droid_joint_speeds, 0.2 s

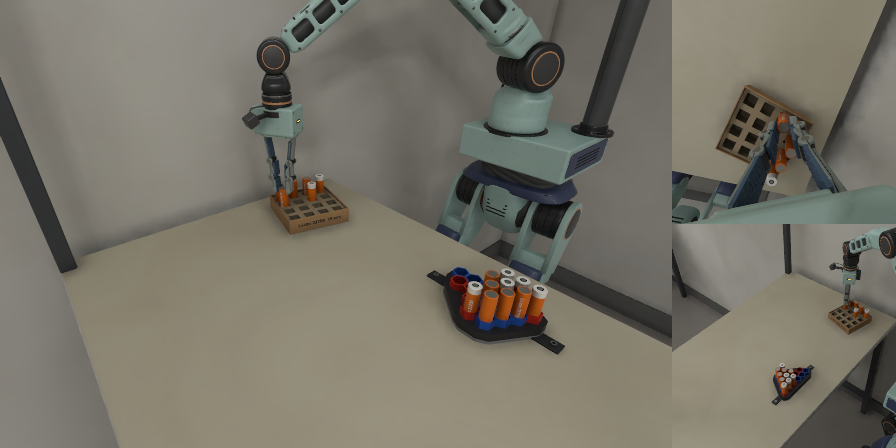R joints 22 47 -8 82 7 52 -64, 546 -270 87, 0 0 -100, 52 -85 0, 20. Torso joints 407. Base. Camera 978 472 462, -54 -68 -50, -78 62 0

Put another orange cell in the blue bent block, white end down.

[0.00, -0.03, 0.00, 0.00, 0.00, 0.03, 0.00, 0.92, 0.000, 0.000, 0.000, 0.00]
